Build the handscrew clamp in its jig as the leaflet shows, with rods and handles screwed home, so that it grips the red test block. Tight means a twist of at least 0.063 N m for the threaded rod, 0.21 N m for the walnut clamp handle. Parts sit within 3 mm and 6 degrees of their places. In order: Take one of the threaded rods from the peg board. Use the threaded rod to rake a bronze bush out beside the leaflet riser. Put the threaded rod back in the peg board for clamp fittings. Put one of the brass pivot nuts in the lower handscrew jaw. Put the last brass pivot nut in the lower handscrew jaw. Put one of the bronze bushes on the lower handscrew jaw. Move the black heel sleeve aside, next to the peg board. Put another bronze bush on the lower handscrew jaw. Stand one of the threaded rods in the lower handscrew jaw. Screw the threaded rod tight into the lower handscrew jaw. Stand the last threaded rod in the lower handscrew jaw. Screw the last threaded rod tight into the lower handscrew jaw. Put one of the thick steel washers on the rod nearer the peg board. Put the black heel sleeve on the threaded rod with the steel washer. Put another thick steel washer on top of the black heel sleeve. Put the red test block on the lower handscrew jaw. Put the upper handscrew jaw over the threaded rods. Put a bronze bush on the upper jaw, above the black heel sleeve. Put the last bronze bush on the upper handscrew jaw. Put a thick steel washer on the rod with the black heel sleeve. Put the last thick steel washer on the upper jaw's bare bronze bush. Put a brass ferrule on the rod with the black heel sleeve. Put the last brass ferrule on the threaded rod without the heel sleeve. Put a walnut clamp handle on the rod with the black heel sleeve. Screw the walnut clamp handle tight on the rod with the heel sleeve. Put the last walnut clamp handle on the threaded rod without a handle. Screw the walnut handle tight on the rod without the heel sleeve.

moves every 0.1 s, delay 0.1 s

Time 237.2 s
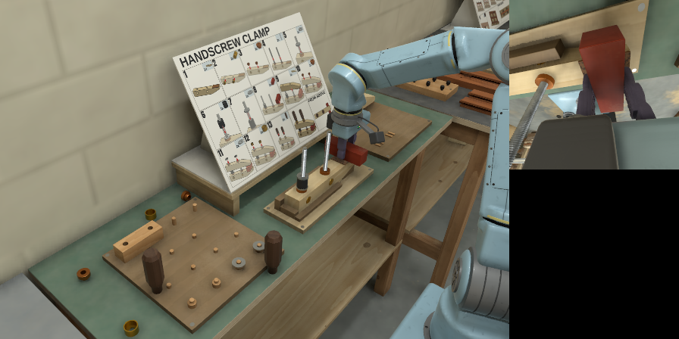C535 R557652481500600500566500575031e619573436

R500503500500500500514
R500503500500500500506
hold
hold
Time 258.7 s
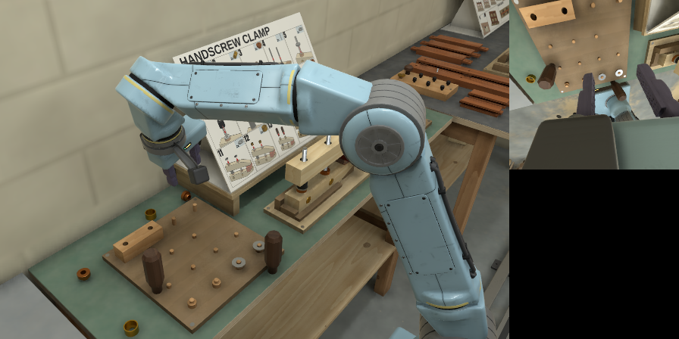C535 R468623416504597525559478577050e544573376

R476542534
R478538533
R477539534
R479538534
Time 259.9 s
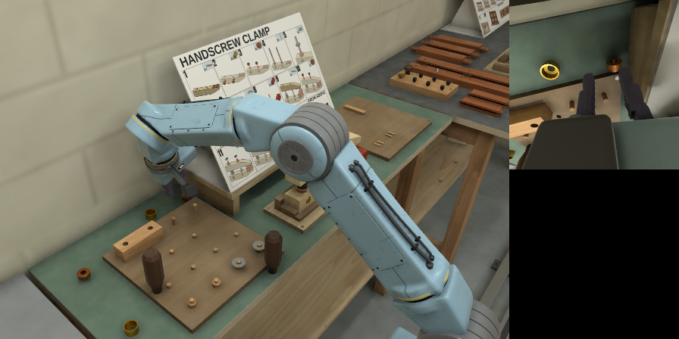C535 R459659454504597525559478577030e525592398

hold
hold
R504502501501500499500
R507504501502500499500
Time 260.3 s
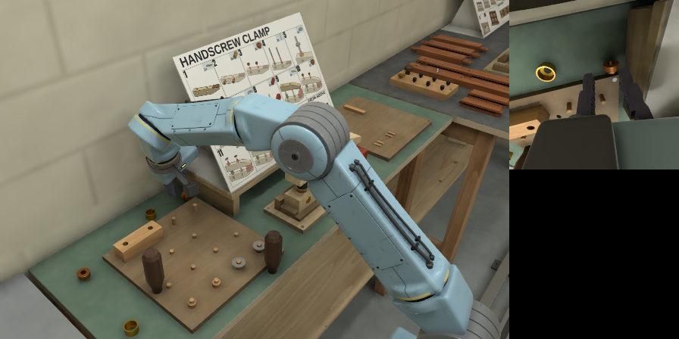C535 R459660454504597525559477577029e525592399

R508505502502500499500
R507506502502500499500
R505507502
R502508502
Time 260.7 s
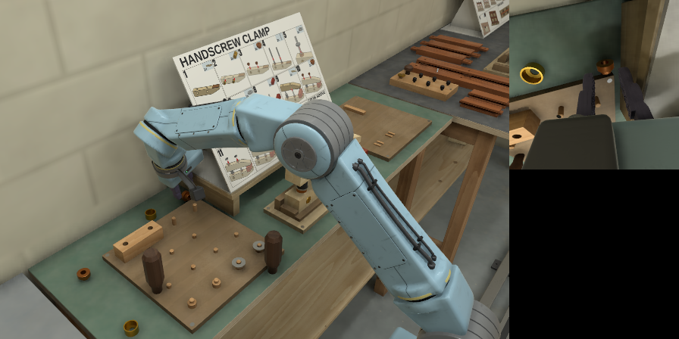C535 R462662455506596528559474577029e526591398

R501509503
R500508503
R500506502
R500505501
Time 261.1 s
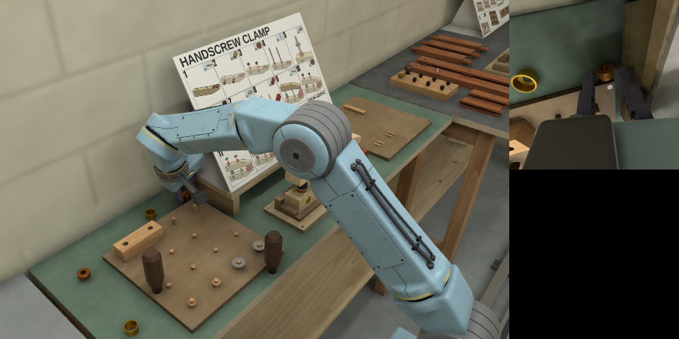C535 R462665456506596528559474577029e526592399

R500503501
R500503501
hold
hold
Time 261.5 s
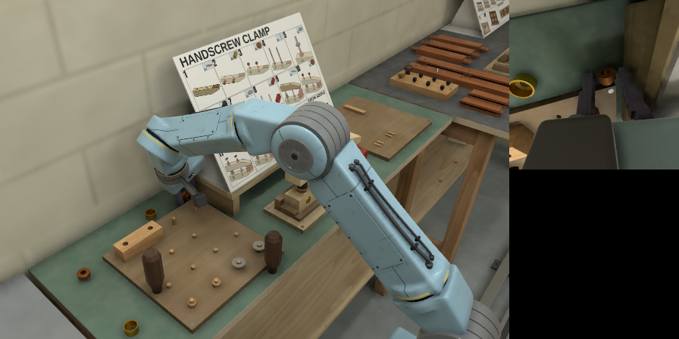C535 R462667457506596528559474577029e525592399

R501500500500500500470
hold
hold
hold
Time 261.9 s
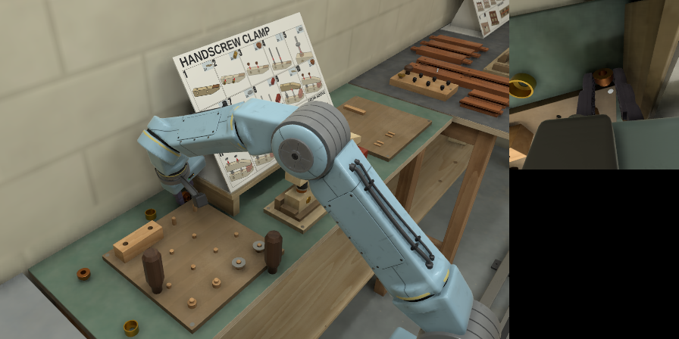C535 R463667457506596528559474576023e525592399

hold
hold
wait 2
R499493498
R498487495
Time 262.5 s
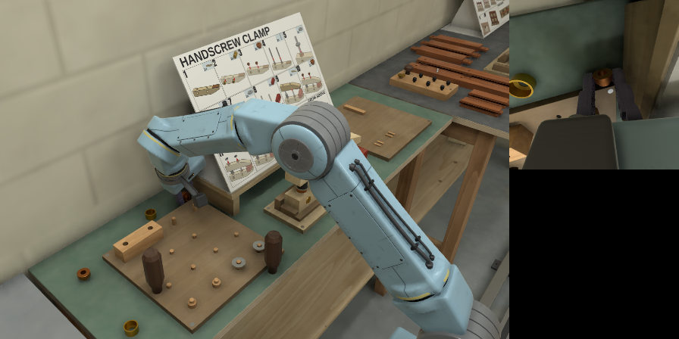C535 R463667457506596528559474576022e525592399

R495483491
R491483488
R488482482
R486481477
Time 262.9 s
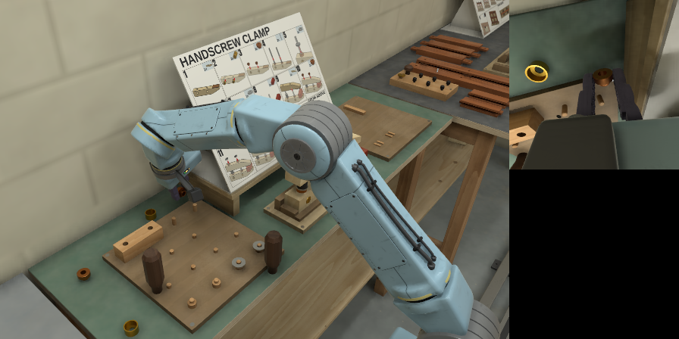C535 R460660452506596528559474576022e525591396

R483481470
R486481466
R508484468
R531488473
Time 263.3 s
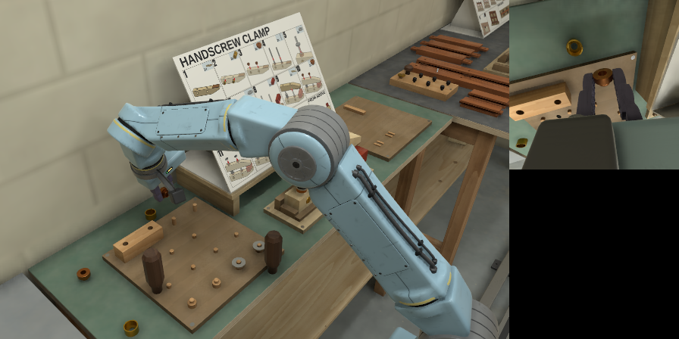C535 R454652440506596528559474576022e524590390

R541491478
R542494482499498499500
R544496487497488500500
R547499491494477502500
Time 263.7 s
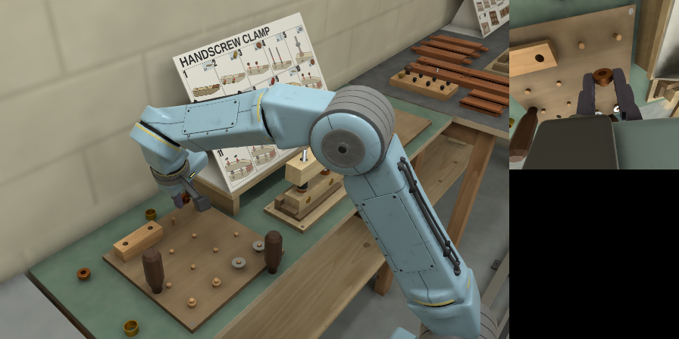C535 R471648429505596527556475579022e544575381

R548502496492471503500
R546506500492470503500
R543509503493472502500
R540511505493473501500
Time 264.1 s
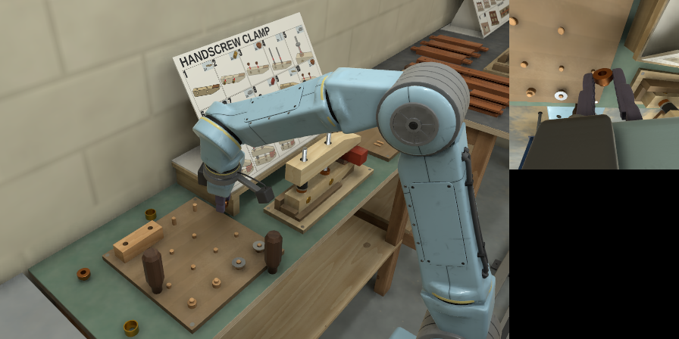C535 R490649428492598517523485596022e559568380

R538517506492473500500
R538521507492473500500
R531524506494477500500
R519525504497485500500
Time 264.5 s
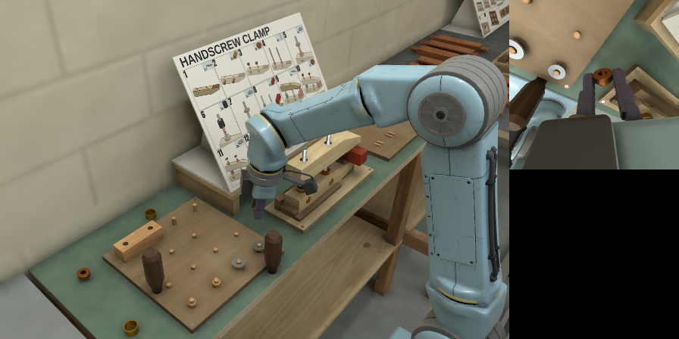C535 R507656430487599501482497598022e568567381

R509522502498492499500
R504513501
R501506500500499500500
R500504500
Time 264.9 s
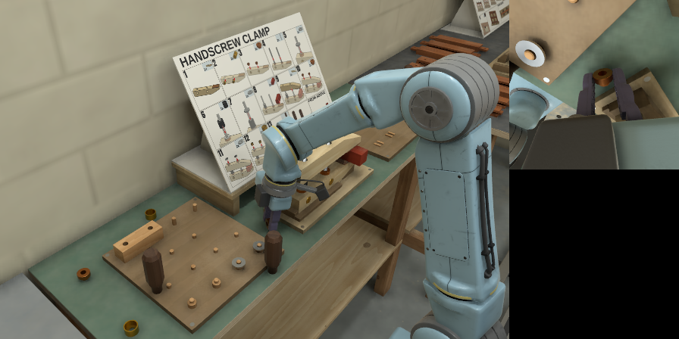C535 R513665431488599496468500595022e567568386

R500503500
R500502500
hold
hold
R500502500500500500514
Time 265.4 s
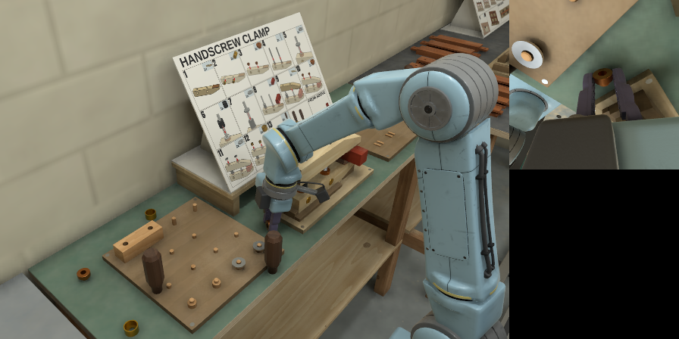C535 R513666431488599496468500595022e567568386

R500502500500500500506
hold
hold
R500500499500501500506
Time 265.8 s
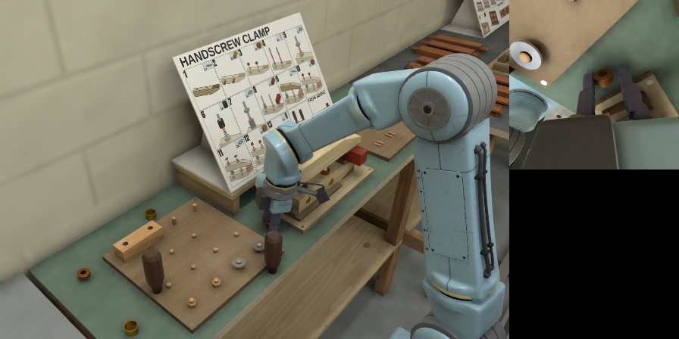C535 R513667431488599496468500595029e567568386

R500500498
R500488498500500500500
R498467501
R495455504
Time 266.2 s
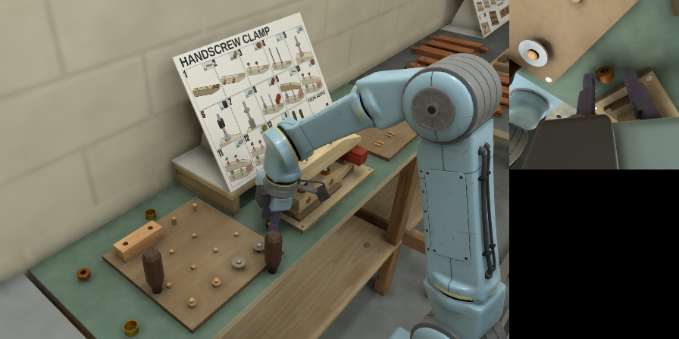C535 R513662431488599496468500595035e567567385

R491455506
R490466506500507501500
R493483505501519503500
R497496504502529504500
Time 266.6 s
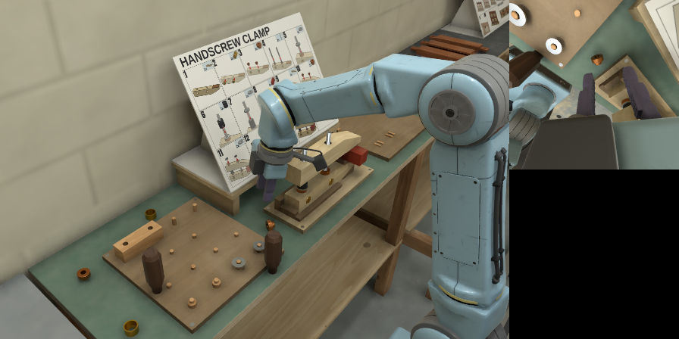C535 R509646433486599498476499597035e571566380

R498499503503534505500
R498500503503536506500
R498501503502536506500
R498501503502536505500
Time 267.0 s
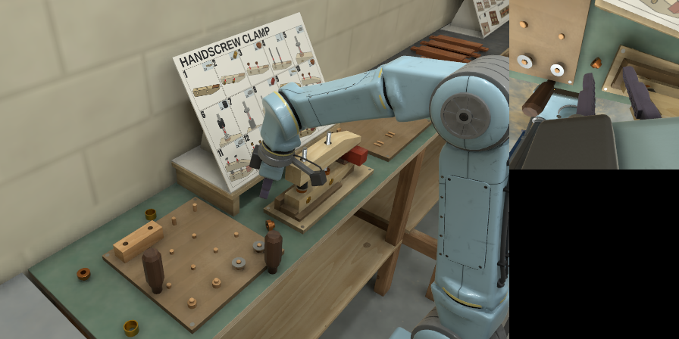C535 R508645435480597511528495596035e573565376

R499501503503534505500
R499502503503534505500
R499503502502535505500
R499503503502534505500e494500494
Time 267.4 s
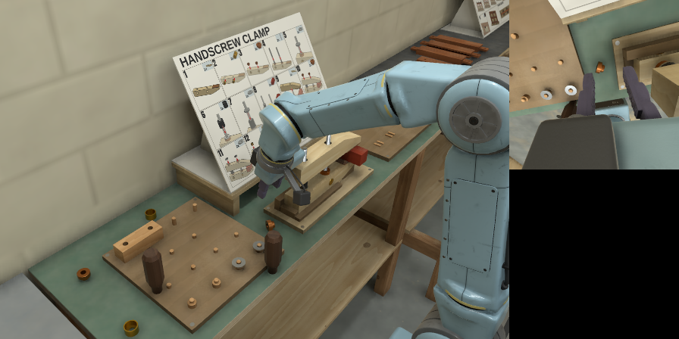C535 R508646436483595526577497563035e574564373

R500503503503534505500
R500504502504538504500
R501505503505537501500e484503497
R502504503505535498500e479504499
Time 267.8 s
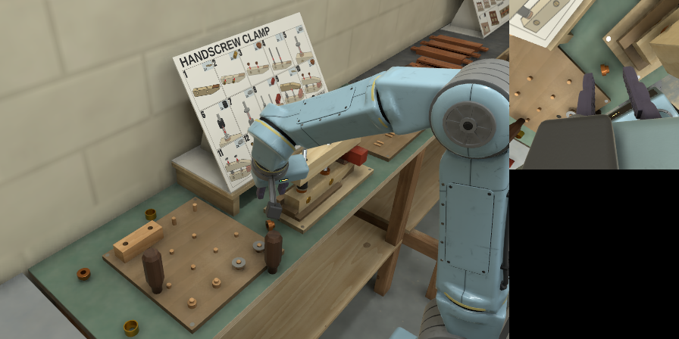C535 R508647437492593537597499524035e571565372

R502503501505535497500e476505500
R502504502506536497500
R501505502506536497500
R502504501505535497500
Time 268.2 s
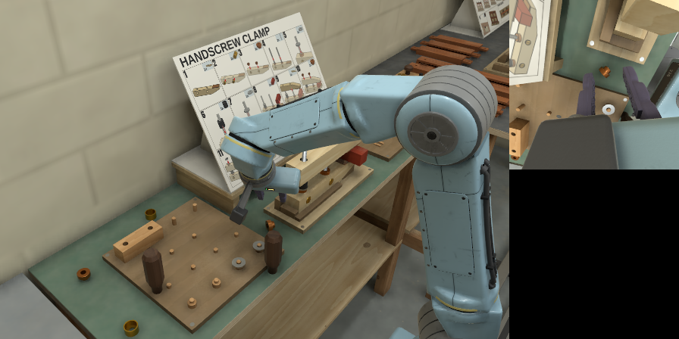C535 R508649438517589542596495471035e561567372

R502504500505536497500
R502504500506536497500
R501504499506535497500
R501505499505534498500
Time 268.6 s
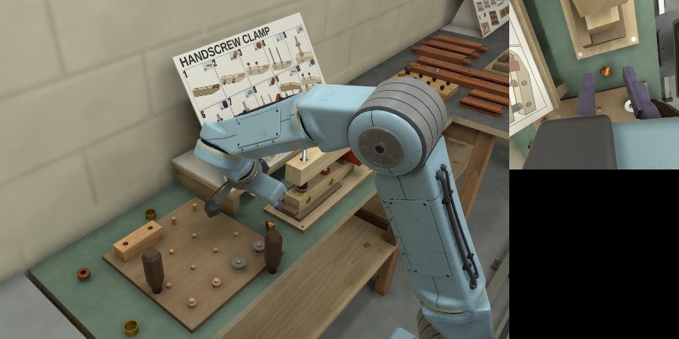C535 R509651438542585533566497425035e547572373

R501510499504529498500
R501514499503521498500
R500510500501511499500
R500503500
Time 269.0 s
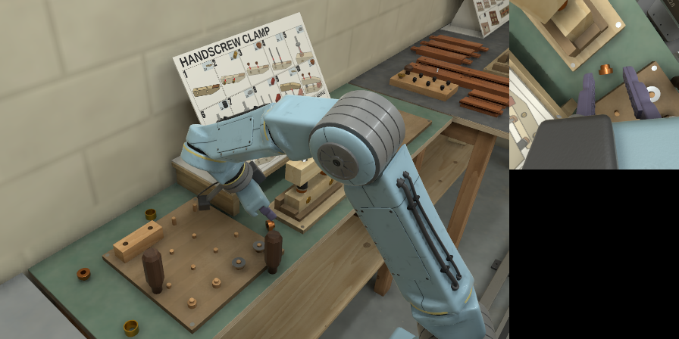C535 R510655437554582519533500406035e536577376

hold
hold
R499509499500499500500
R498518499
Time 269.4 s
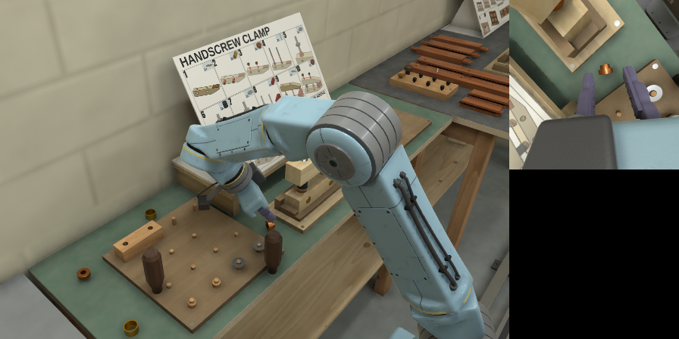C535 R510656437554582518532500405035e535578376

R498522499
R500521499
R500516499
R500510499
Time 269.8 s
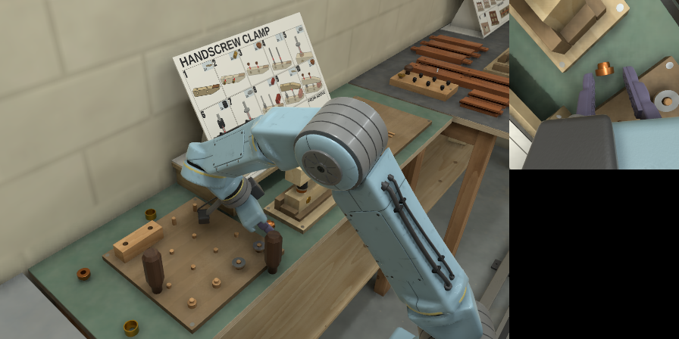C535 R509665437555582518532500405035e532580377

R501504499
R501502499
hold
hold
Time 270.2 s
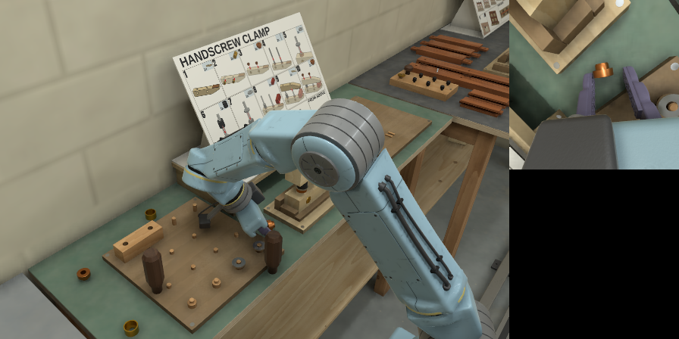C535 R509667436554582519532500405035e531581377

R500500500500500500465
hold
hold
hold
hold
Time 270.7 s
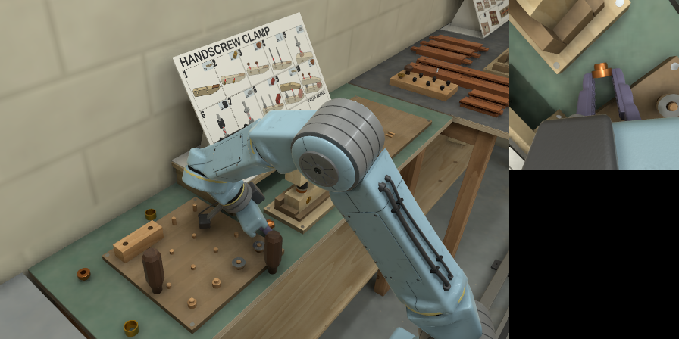C535 R509667436554582519532500405021e531581377

hold
hold
hold
R501486500499500504500
R502471501497500509500
